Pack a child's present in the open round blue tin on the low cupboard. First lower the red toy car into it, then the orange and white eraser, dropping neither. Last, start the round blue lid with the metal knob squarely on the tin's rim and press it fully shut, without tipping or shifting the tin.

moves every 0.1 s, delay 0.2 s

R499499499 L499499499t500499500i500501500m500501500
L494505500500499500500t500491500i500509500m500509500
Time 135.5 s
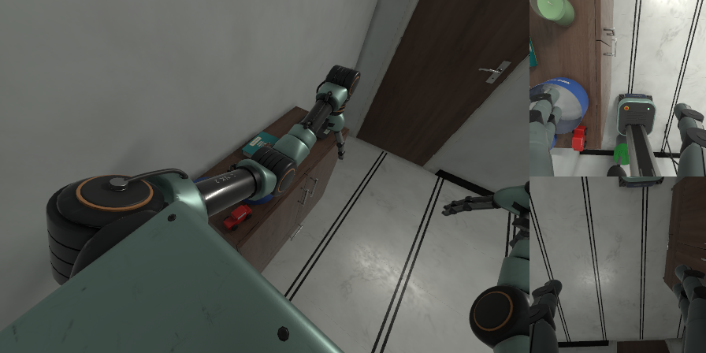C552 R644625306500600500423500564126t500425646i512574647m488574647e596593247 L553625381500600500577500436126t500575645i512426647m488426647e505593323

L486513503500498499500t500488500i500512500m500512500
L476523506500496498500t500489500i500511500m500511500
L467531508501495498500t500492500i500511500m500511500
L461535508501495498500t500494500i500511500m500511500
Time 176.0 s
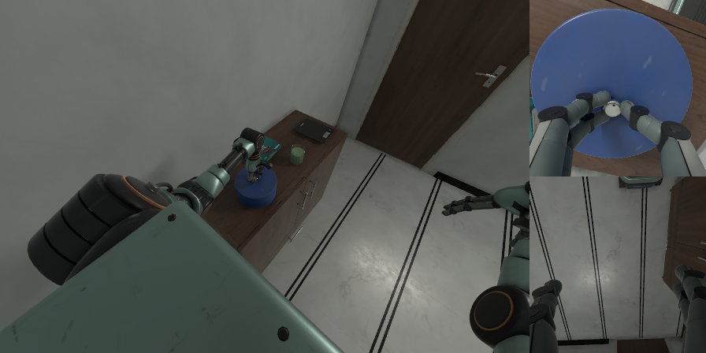C552 R645625306500600500423500564126t500425646i512574647m488574647e596593247 L489681387500600500458500409010t500511646i512483646m488484647e450619316

L499506498
hold
L499506499
hold
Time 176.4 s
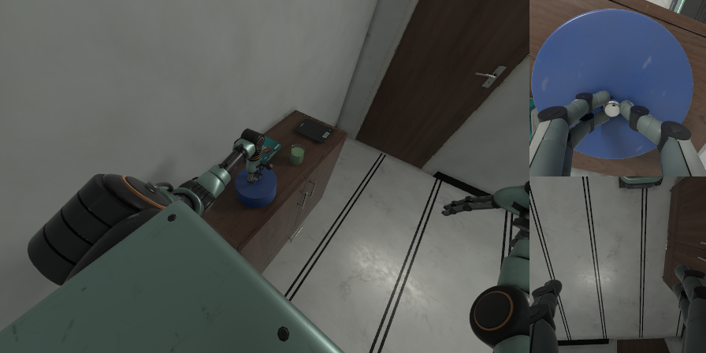C552 R645625306500600500423500564126t500425646i512574647m488574647e596593248 L489682388500600500458500409010t500510645i512483646m488484646e451620317

L499507499
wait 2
R499499501 Lt500491496i500508497m500509497
L498505499t500500501i500501500m500501500
Lt500501500i500498500m500498500
L498504498t500503500i500497500m500497500
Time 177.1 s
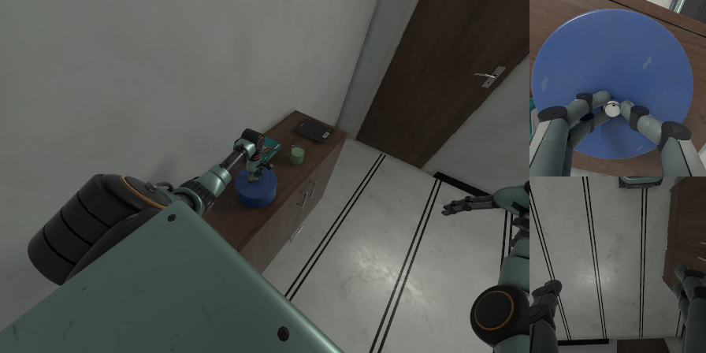C552 R645625306500600500423500564126t500425646i512574647m488574647e597593249 L489682388500600500458500409010t500511645i512483646m488484646e451619318

Lt500504500i500496500m500496500
L499501498t500513500i500491500m500491500
L499496498t500521501i500484501m500483501
L499488498t500522501i500483501m500483501
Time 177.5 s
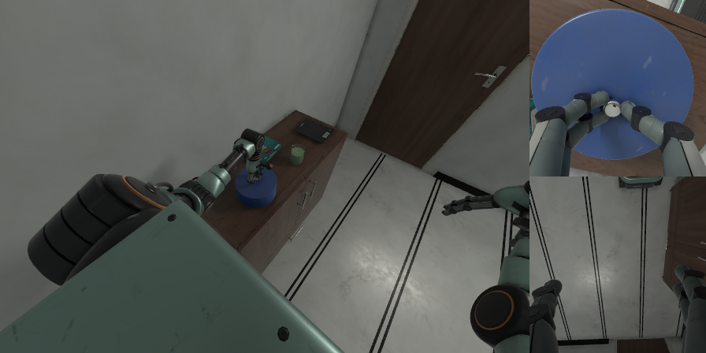C552 R645625306500600500423500564126t500425646i512574647m488574647e596593248 L489682387500600500458500409013t500512644i512481645m488482646e451620317

L499476498t500510500i500493500m500493500
L499466498t500501500i500502500m500502500
L500464498t500496500i500506500m500505500
L500467499
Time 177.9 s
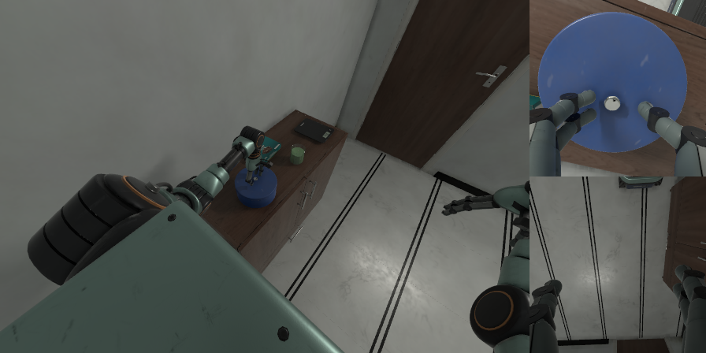C552 R645625306500600500423500564126t500425646i512574647m488574647e596593247 L489675386500600500458500409049t500533645i512467646m488467646e448618317

L500474499
L500481499
L500489499
hold
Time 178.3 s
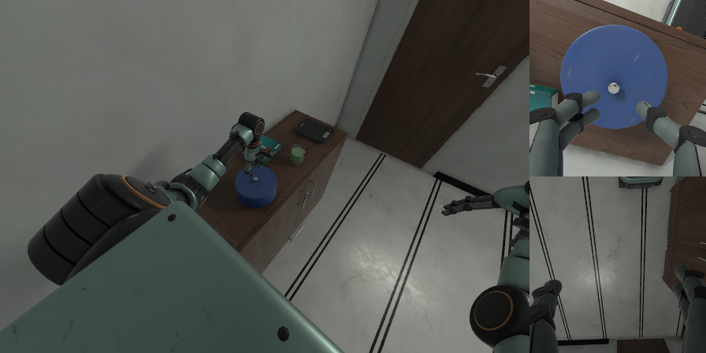C552 R645625306500600500423500564126t500425646i512574647m488574647e597593248 L489663387500600500458500409040t500529645i512472646m488472646e446616320

hold
hold
hold
hold
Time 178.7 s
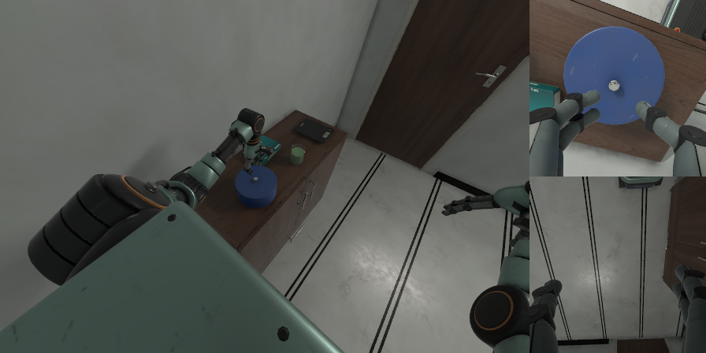C552 R645625306500600500423500564126t500425646i512574647m488574647e596593247 L489661387500600500458500409040t500529645i512472646m488472646e446616320

hold
hold
hold
hold
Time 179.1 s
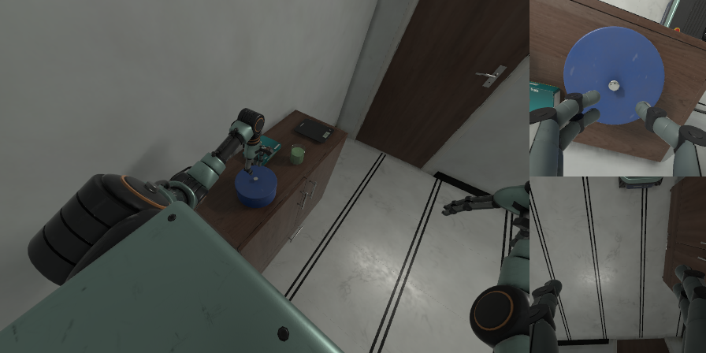C552 R645625306500600500423500564126t500425646i512574647m488574647e596593247 L489661387500600500458500409040t500529645i512472646m488472646e446616320

hold
hold
hold
hold
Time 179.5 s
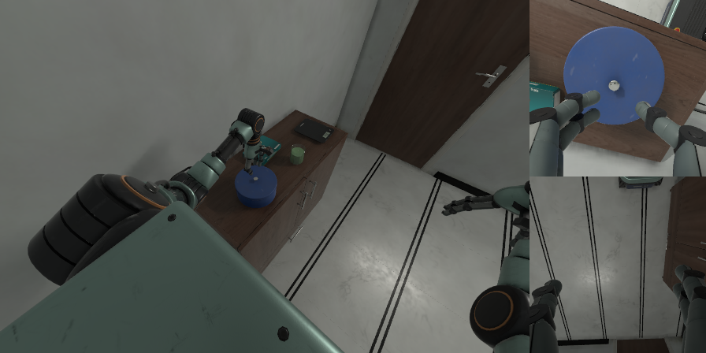C552 R645625306500600500423500564126t500425646i512574647m488574647e596593247 L489661387500600500458500409040t500529645i512472646m488472646e446616320

done
